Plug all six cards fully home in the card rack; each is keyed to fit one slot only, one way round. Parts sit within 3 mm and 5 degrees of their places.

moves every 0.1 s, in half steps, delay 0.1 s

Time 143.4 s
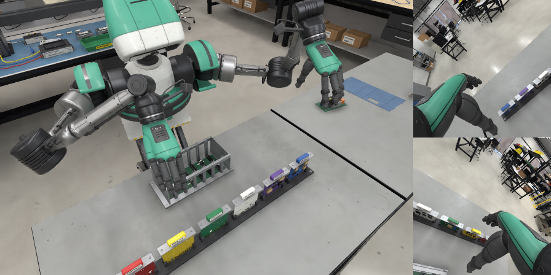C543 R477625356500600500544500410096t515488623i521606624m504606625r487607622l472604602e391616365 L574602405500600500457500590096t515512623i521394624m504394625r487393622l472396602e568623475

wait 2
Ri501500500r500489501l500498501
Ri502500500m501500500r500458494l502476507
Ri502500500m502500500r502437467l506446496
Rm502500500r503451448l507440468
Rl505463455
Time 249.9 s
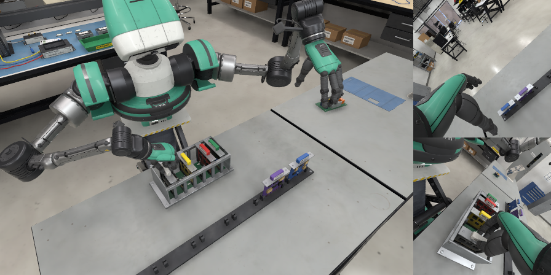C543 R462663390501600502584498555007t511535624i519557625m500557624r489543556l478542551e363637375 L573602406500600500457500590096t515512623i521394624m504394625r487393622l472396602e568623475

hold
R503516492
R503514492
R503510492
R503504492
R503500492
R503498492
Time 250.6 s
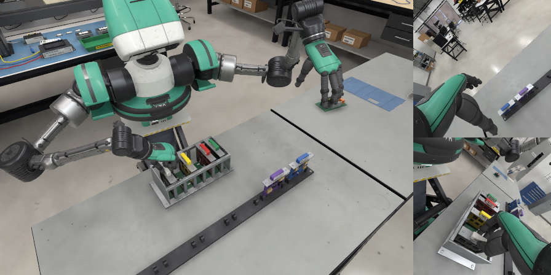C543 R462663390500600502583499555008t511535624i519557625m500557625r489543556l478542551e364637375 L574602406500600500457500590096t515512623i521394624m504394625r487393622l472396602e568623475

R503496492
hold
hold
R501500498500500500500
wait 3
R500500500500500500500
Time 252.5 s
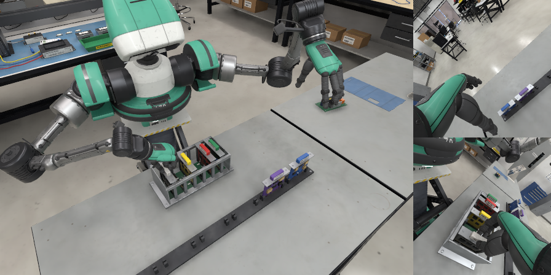C543 R462663390499600503583499556009t512534625i521557626m504558625r489543556l478542551e364637375 L574602405500600500457500590096t515512623i521394624m504394625r487393622l472396602e568623475

Rt499499500i499502500m498502500
Rt500499500i499502500m499502500
Rt501496500i500505500m500505500r500499502l500499501
Rt503496499i502504499m503505500r500498505l501498505
Rt503498499m504503500r500499504l500499503
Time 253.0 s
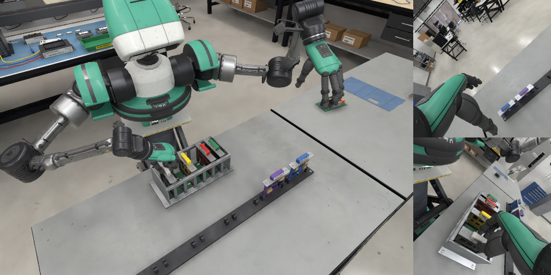C543 R462663390499600503583499556016t511531625i519561626m500561625r489543557l478542551e364637375 L574602405500600500457500590096t515512623i521394624m504394625r487393622l472396602e568623475

Rt502500500i503501500m503500500r501497504l501498503
Rt501501500i503500500m503499500r501498504l501498503
Rt501501500
Ri501500500m502500500r500500502
Rr500500502l500500502
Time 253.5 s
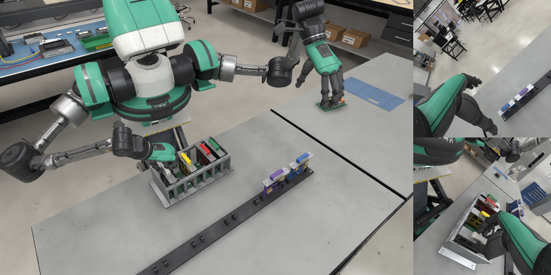C543 R462663390499600503583499556019t514529624i523563625m505564625r491539564l479538557e364637375 L574602406500600500457500590096t515512623i521394624m504394625r487393622l472396602e568623475

hold
Rr500501501
Rl500501501
Li501500500r500507501l500501501
Li502500500m501500500r500533498l502518507
Lm502500500r502561474l505549500
Li502500500r502553453l507562474
Lr504528453l505542452
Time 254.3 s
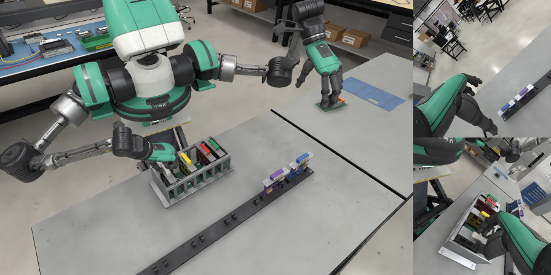C543 R462663390499600503583499556019t515529624i524564625m506564625r491540566l479539560e364637375 L574602406500600500457500590096t515512623i523395624m505394625r486432617l474420609e568623475

Lr502506474l503514463
Lr500501492l500498483
Lr500500495l500499494
R501496498t500495500i500506500m500506500 L500500500t500495501i500508501m500505500
R502490497498502499500t500489500i500511500m500511500 L500502500t500490501i500514501m500511500e501496506
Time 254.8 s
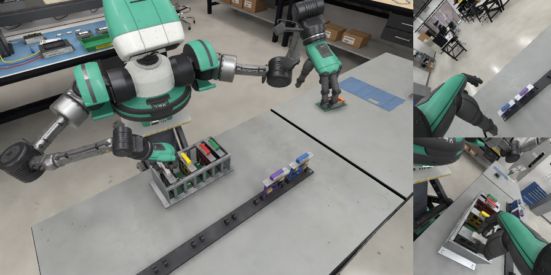C543 R462663390499600503583499556019t515529624i524564625m506564625r491540566l479539560e364637375 L574602406500600500457500590096t515512623i524395624m506394625r490460569l478461562e568623475

R503484495498504499500t500484500i500516500m500516500 L501506498t500489501i500514500m500512500r500500499e502496515
R502482497t500483500i500517500m500517500 L503508499500498500500t500487500i500511500m500512500e503496518
R500476500t500482500i500517500m500517500 L504512498t500488500i500512500m500512500e502496523
R499472502t500482500i500517500m500517500 L504516498500496500500t500488500i500513500m500512500e502500523
R500466500t501485500i500514500m500517500 L507520497500496500500t500487500i500512500m500512500e502500523
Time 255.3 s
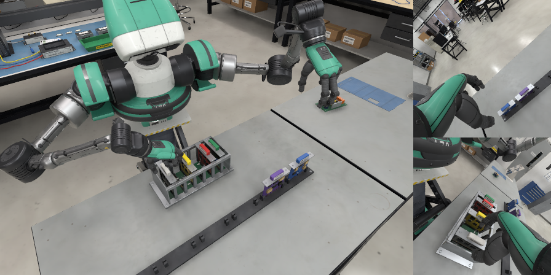C543 R463659390500600502584499554063t514508624i524586625m506586625r491540566l479539560e365636374 L574604405500600500456500590067t515495624i524415625m506411625r490460566l478461560e569622478

R500466500t501486499i500513499m500515500 L506524499500496500500t500489500i500512500m500512500e502504527
R497462498 L508526498500496500500t500490500i500505500m500512500e501504524
R493460496500502500500t500495499i500504499 L508528498500494500500t500491500i500505500m501510500
R489462491500504500500 L508534498500494500500t500492500i500504500m501505500
R485462486500506500500 L507534497498494499500t500497500m500503500
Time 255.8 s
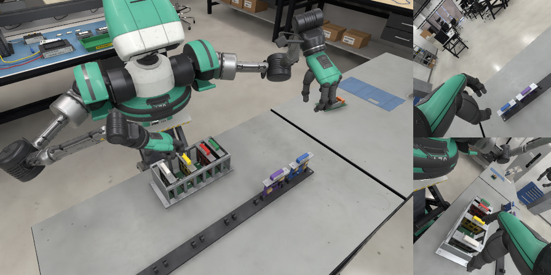C543 R462650389500600502584499554096t515488623i524605625m506606626r491540566l479539560e366633373 L576610404500600501452500588033t515478624i524430625m506430625r490460566l478461560e569623484

R483462482500508500500 L507536497500494500500
R478464479500510500500 L507538497500494500500t500494499i499504499m500504499r500500498l501500499
R475468475500514500500 L509538496t500498500i499500500m500501500r500500499l501500500
R473474472500516500500 L509540496500496500500i500499500m500499500
R471480470499518502500 L507540497500494500500r500500501
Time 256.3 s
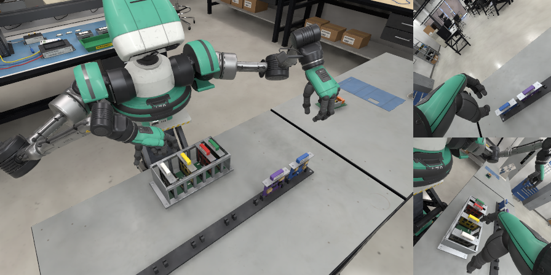C543 R457641384501600502588499547096t515488623i524605624m506606625r491540566l479539560e362629374 L578620404500600500448500585021t515472624i523435625m506435625r490460565l479461559e569625490

R468486468499518502500 L507542497t500501500m500499500
R466492467500518500500 L507544497499496502500
R464496466500520500500 L507544497499496502500
R465500465499522502500 L504544498500496500500
R464500463497524501500 L504544498
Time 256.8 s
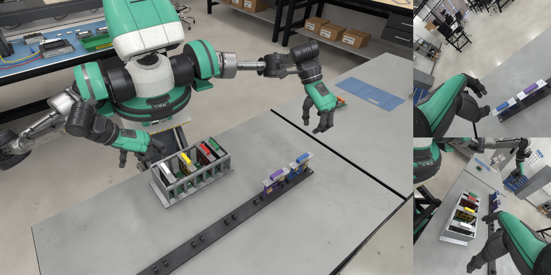C543 R449638376501600502595499532096t515488623i524605624m506606625r491540566l479539560e354627379 L580631403500600500445500583025t515473624i524433625m506433625r490460566l479461560e568627496

R463500461498524499500 L503544499500498500500
R461500460500524500500 L503542499
R461500460500524500500 L503542499498498499500
R461500460499524502500 L503544499
R460500461499524502500 L502544501
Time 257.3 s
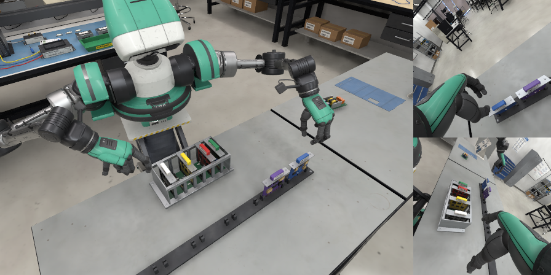C543 R441638367501600501599499514096t515488623i524605624m506606625r491540566l479539560e344624386 L581641402500600500443500582025t515473624i524433625m506433625r490460566l479461560e567626501

R462498462500524500500 L499542502
R464498463498524499500 L499538502
R467498463497524501500 L499536502
R467498463499522502500 L502534501
R467498466500520500500 L501534498
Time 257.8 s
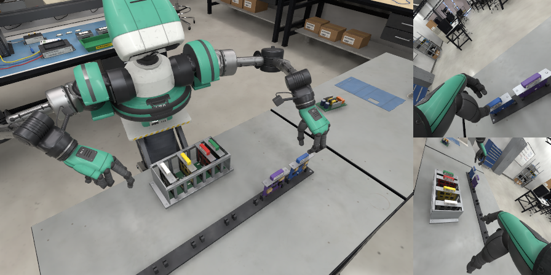C543 R431638357501600500600499490096t515488623i524605624m506606625r491540566l479539560e338620394 L581652402500600500443500582025t515473624i524433625m506433625r490460566l479461560e566624506

R468498471500520500500 L501532498
R472500473499518502500 L498528499
R474500474499516502500 L497524501
R477500476498514499500 L497522501
R480498478498512499500 L499518502
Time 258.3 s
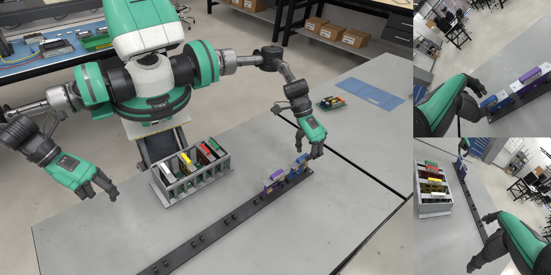C543 R423638349500600500597500474096t515488623i524605624m506606625r491540566l479539560e335618398 L581660402500600500443500582025t515473624i524433625m506433625r490460566l479461560e566624507

R484498483500510500500 L499514502
R488498488500508500500 L500512500
R493500493500506500500
L502504501
hold
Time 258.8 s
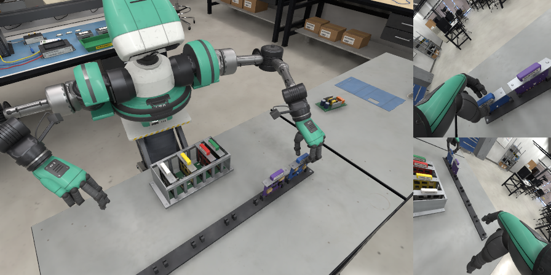C543 R419637345501600499594499466096t515488623i524605624m506606625r491540566l479539560e334617400 L581664402500600500443500582025t515473624i524433625m506433625r490460566l479461560e566624508

R500498500
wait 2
Lt500498500i500502500m500502500
Lt500495500i500505500m500505500
hold
Lt500496500i500505500m500505500
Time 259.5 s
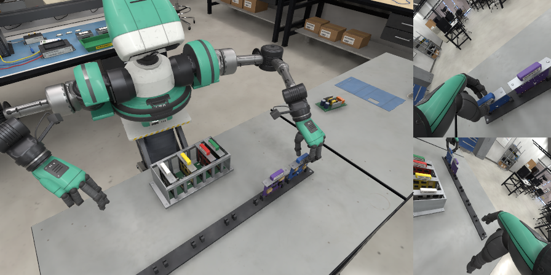C543 R419637345501600499594499466096t515488623i524605624m506606625r491540566l479539560e334617400 L581664402500600500443500582019t515470624i524437625m506436625r490460566l479461560e566624508

Lt500496500i500505500m500505500
Lt500496500i500505500m500505500
Lt500501500i500505500m500505500
Lt500496499i499502499m500501499
Lt501490497i499503498m500502498r500500498l500499498
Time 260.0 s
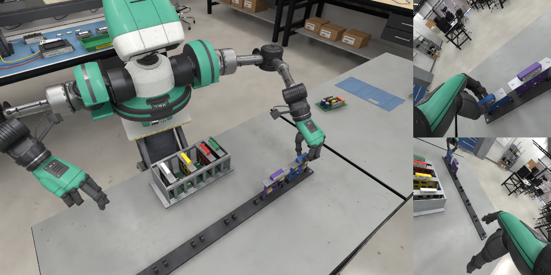C543 R419637345501600499594499466096t515488623i524605624m506606625r491540566l479539560e334617400 L581664402500600500443500582012t515469625i524442626m506442626r490460566l479461560e566624508

Lt501484495i499504498m500504497r500500497l500500497
Lt501486496i499505498r500500497l501500497
Li499507498m499506497r500500497l501500497
Lt501488496r500500497
Lr500500497l500500498
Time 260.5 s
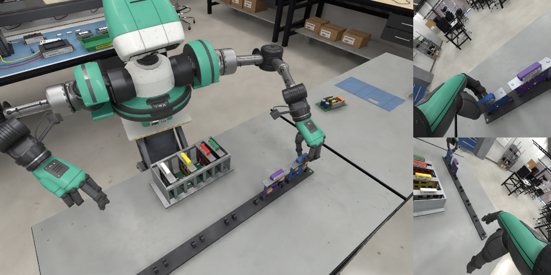C543 R419637345501600499594499466096t515488623i524605624m506606625r491540566l479539560e334617400 L581664402500600500443500582009t515466624i524441625m506441625r490460562l479461556e566624508

Lm500506498r500500497l500500498
hold
Lr500499497l500499498
hold
hold
L500498500r499499499l500499499
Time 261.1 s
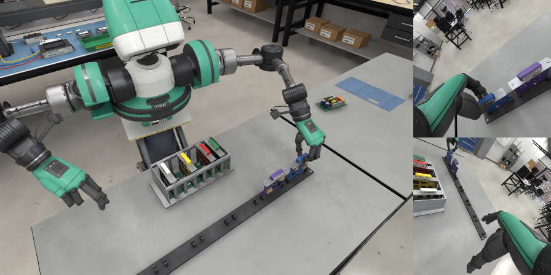C543 R419637345501600499594499466096t515488623i524605624m506606625r491540566l479539560e334617400 L581664402500600500443500582009t515466624i524442625m507441625r491459557l479460552e566624508

L500496500
L500492500
L500488500r500498499l500499499
L500484500
L500482500
L500480500
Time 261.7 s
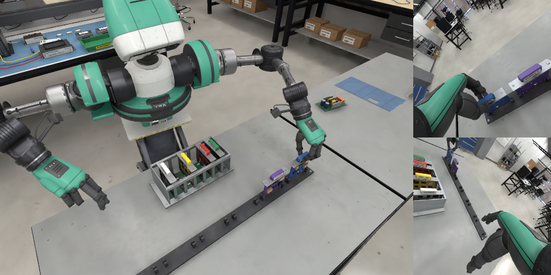C543 R419637345501600499594499466096t515488623i524605624m506606625r491540566l479539560e334617400 L581662402500600500443500582009t515466624i524442625m507441625r490457556l478458551e566624508

L498478499
L500474500
L500472500
L499470502
L497470501
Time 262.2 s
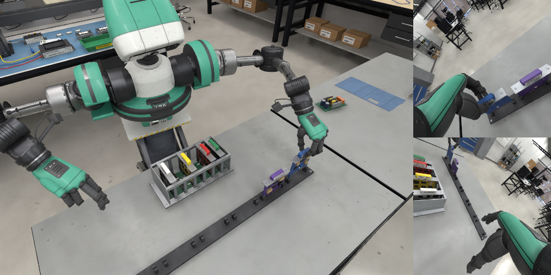C543 R419637345501600499594499466096t515488623i524605624m506606625r491540566l479539560e334617400 L581657402500600499443501582009t515466624i524442625m507441625r490457556l478458551e566624507

L499468502
L498466503500502500500
L495466509502506501500
L491466511500510500500
L492466514500512500500
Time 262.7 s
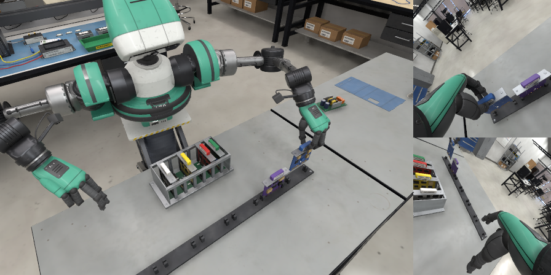C543 R419637345501600499594499466096t515488623i524605624m506606625r491540566l479539560e334617400 L580649403500600500445500583009t515466624i524442625m507441625r490457556l478458551e566624505

L488468516500514500500
L487468518500518500500
L484468518500520500500
L478468517500522500500
L468470513500524500500
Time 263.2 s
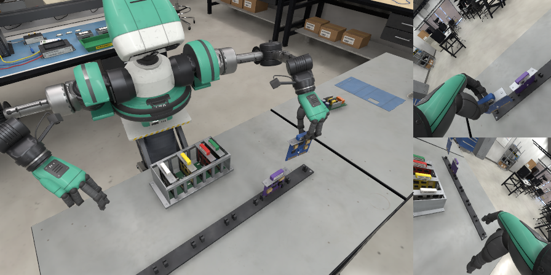C543 R419637345501600499594499466096t515488623i524605624m506606625r491540566l479539560e334617400 L577641407500600500456500590009t515466624i524442625m507441625r490457556l478458551e565619510

L460472508500528500500
L454474507502530501500
L447478505501532503500
L441480504499532502500
L437482503500532500500
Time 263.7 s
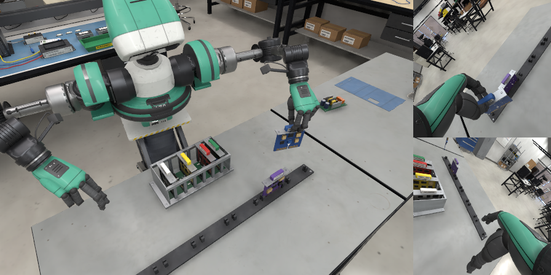C543 R419637345501600499594499466096t515488623i524605624m506606625r491540566l479539560e334617400 L567634409500600500480500598009t515466624i524442625m507441625r490457556l478458551e565617511

L432484500500534500500
L428488498502536501500
L426490494501536503500
L424494493499536502500
L423498492500536500500
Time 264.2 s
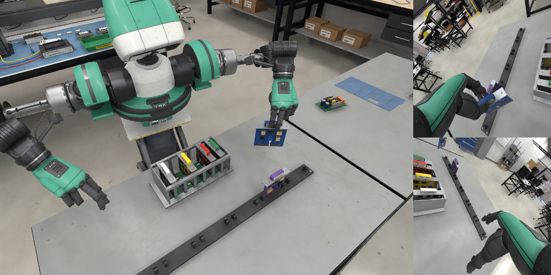C543 R419637345501600499594499466096t515488623i524605624m506606625r491540566l479539560e334617400 L549631409500600500509500600009t515466624i524442625m507441625r490457556l478458551e566622506

L422500494500536500500
L420502493502534501500
L420500493502534501500
L418498492500534500500
L419496490499534502500
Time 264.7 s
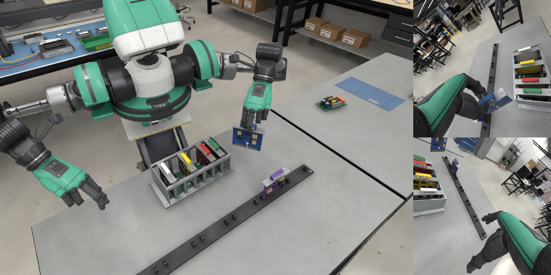C543 R419637345501600499594499466096t515488623i524605624m506606625r491540566l479539560e334617400 L532631407500600500536500593009t515466624i524442625m507441625r490457556l478458551e568630491

L421496491499532502500
L424496493500530500500
L425498496500530500500
L429498496499528502500
L435498495501526503500t502488497
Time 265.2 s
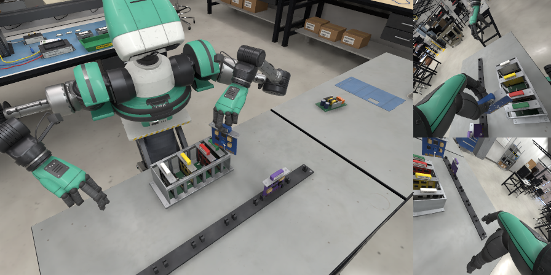C543 R419637345501600499594499466096t515488623i524605624m506606625r491540566l479539560e334617400 L510630405501600500563500577009t515466624i524442625m507441625r490457556l478458551e566634473

L441498496500522500500
L444498496500520500500
L449500499500518500500
L455502500499516502500
L465506504499512502500
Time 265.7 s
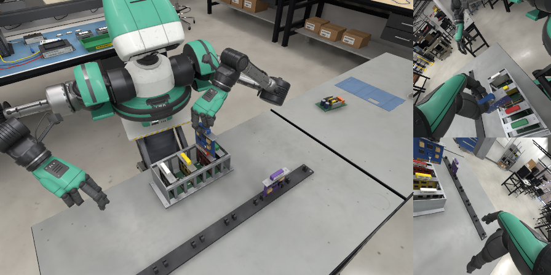C543 R419637345501600499594499466096t515488623i524605624m506606625r491540566l479539560e334617400 L495630404500600500577500563009t515466625i524442625m507441625r490457556l478458551e562635460

L471510505499510502500
L480516509
L485520512
L491520511
L493520507500502500500
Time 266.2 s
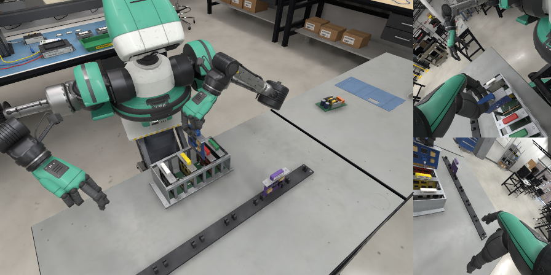C543 R419637345501600499594499466096t515488623i524605624m506606625r491540566l479539560e334617400 L488633405500600500582500558009t515466625i524442625m507441625r490457556l478458551e561637457

L498520503
L499518502
L500514500
L500508500
hold
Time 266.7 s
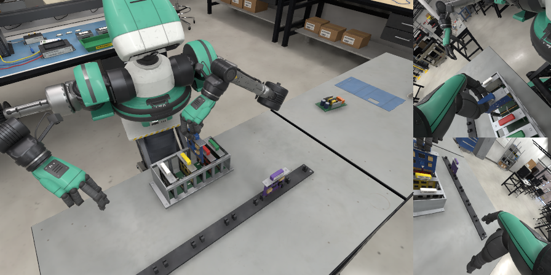C543 R419637345501600499594499466096t515488623i524605624m506606625r491540566l479539560e334617400 L487638406500600500582500557009t515466625i524442625m507441625r490457556l478458551e561640460

L499500502
hold
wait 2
L500500500
hold
L500502500e504494505
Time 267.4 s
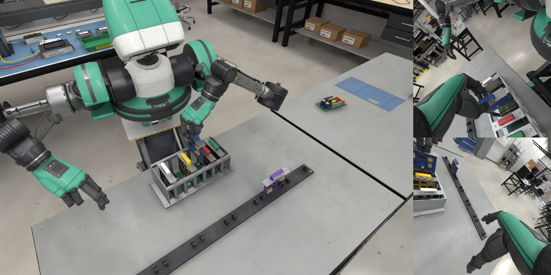C543 R419637345501600499594499466096t515488623i524605624m506606625r491540566l479539560e334617400 L487639406500600500582500557009t515466625i524442625m507441625r490457556l478458551e561640460

L501504503
L501504503
hold
L500504500
L499506502
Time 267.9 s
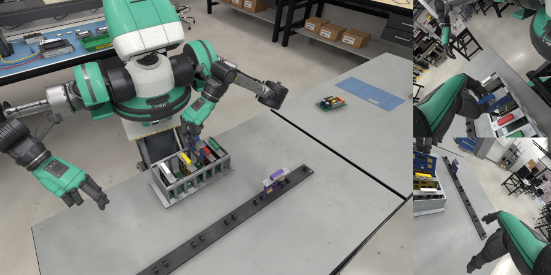C543 R419637345501600499594499466096t515488623i524605624m506606625r491540566l479539560e334617400 L487640407500600500582500557009t515466625i524442625m507441625r490457556l478458551e562640461

L499508502
L500508500
L500510500
L500510500
L500510500
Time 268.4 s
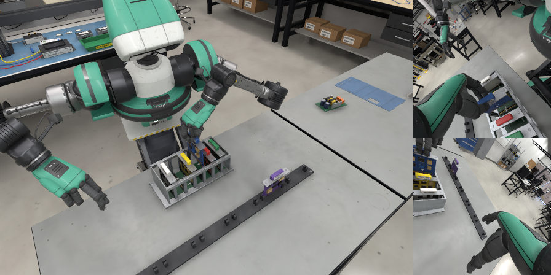C543 R419637345501600499594499466096t515488623i524605624m506606625r491540566l479539560e334617400 L487642407500600500582500557009t515466625i524442625m507441625r490457556l478458551e562641462

L500510500
L500510500
L500510500
L500508500
hold
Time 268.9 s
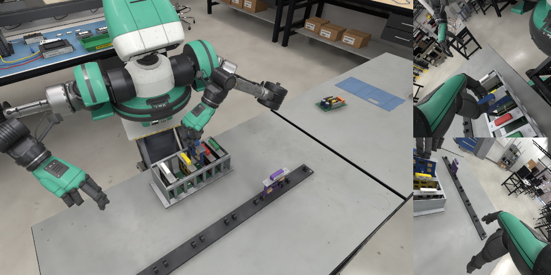C543 R419637345501600499594499466096t515488623i524605624m506606625r491540566l479539560e334617400 L487645406500600500582500557009t515466625i524442625m507441625r490457556l478458551e562642464

L499500502
hold
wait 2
L500504500
L500508500
L500510500
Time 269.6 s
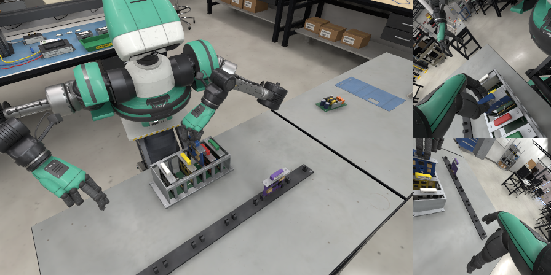C543 R419637345501600499594499466096t515488623i524605624m506606625r491540566l479539560e334617400 L487646406500600500582500557009t515466625i524442625m507441625r490457556l478458551e562643464

L499510502
L502510501
L502510501499500502500
L502510501498498503500
L500512500
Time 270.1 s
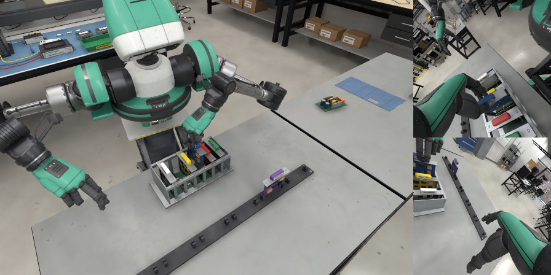C543 R419637345501600499594499466096t515488623i524605624m506606625r491540566l479539560e334617400 L487649407499600500582501557009t515466625i524442625m507441625r490457556l478458551e562644466

L502512501498500503500
L500512500497502505500
L500510500497500505500
L502510501495500504500
L502510501495500504500
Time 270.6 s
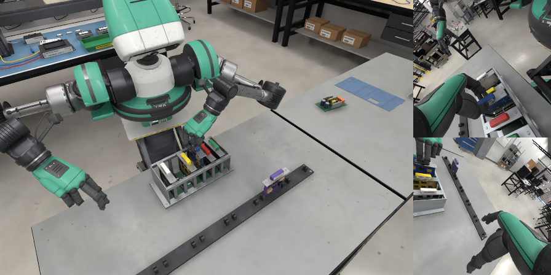C543 R419637345501600499594499466096t515488623i524605624m506606625r491540566l479539560e334617400 L487652407496600497582505557009t515466625i524442625m507441625r490457556l478458551e562646470

L501510503497500505500
L501510503497500505500
L501512503497500505500
L500512500
L500512500498500503500
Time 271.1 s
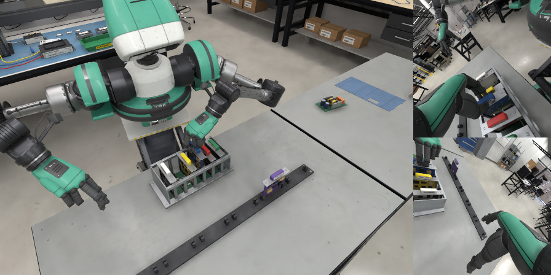C543 R419637345501600499594499466096t515488623i524605624m506606625r491540566l479539560e334617400 L487654407492600494582510557009t515466624i524441626m507441625r490457556l478458551e563647476

L500512500498500503500
L502516501498500503500
L502516501498500503500
L502516501
L500516500
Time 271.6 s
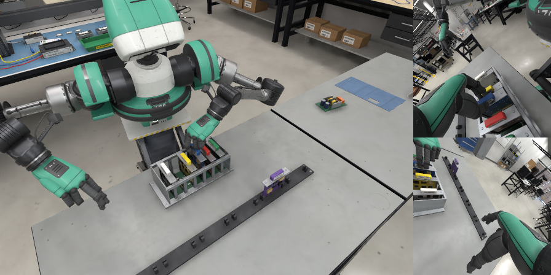C543 R419637345501600499594499466096t515488623i524605624m506606625r491540566l479539560e334617400 L487657407489599492581514557009t515465624i524441626m507441625r490457556l478458551e563648480

L498518499
L498518499
L499516502
L499510502499500502500
hold
